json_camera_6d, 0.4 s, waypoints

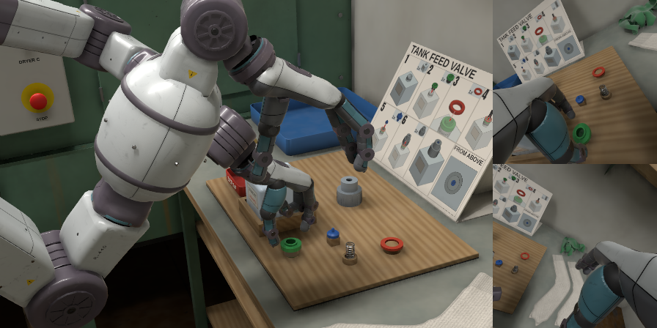R 87 -2 946, 8 90 42, 98 -15 13, 119, tips 21 -13 152, 30 130 154, 6 130 155. L 83 126 1278, 7 91 42, -80 30 -52, 34, tips 21 -20 153, 21 -96 155, 9 -54 93. Base. Camera 732, -7 -90 -43
{"right": {"position": [0.087, -0.002, 0.946], "rotation": [-0.181, -0.406, 0.896, 0.980, -0.149, 0.131], "gripper": 0.119, "thumb": [0.021, -0.013, 0.152], "index": [0.030, 0.130, 0.154], "middle": [0.006, 0.130, 0.155]}, "left": {"position": [0.083, 0.126, 1.278], "rotation": [0.596, 0.300, -0.744, -0.800, 0.299, -0.520], "gripper": 0.034, "thumb": [0.021, -0.020, 0.153], "index": [0.021, -0.096, 0.155], "middle": [0.009, -0.054, 0.093]}, "base": [0.000, 0.000, 0.000]}

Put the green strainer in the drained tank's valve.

{"right": {"position": [0.087, -0.002, 0.945], "rotation": [-0.182, -0.406, 0.896, 0.980, -0.152, 0.130], "gripper": 0.119, "thumb": [0.021, -0.013, 0.152], "index": [0.030, 0.130, 0.154], "middle": [0.006, 0.130, 0.155]}, "left": {"position": [0.086, 0.148, 1.288], "rotation": [0.597, 0.299, -0.744, -0.799, 0.301, -0.520], "gripper": 0.034, "thumb": [0.021, -0.020, 0.153], "index": [0.021, -0.095, 0.155], "middle": [0.009, -0.054, 0.093]}, "base": [0.000, 0.000, 0.000]}
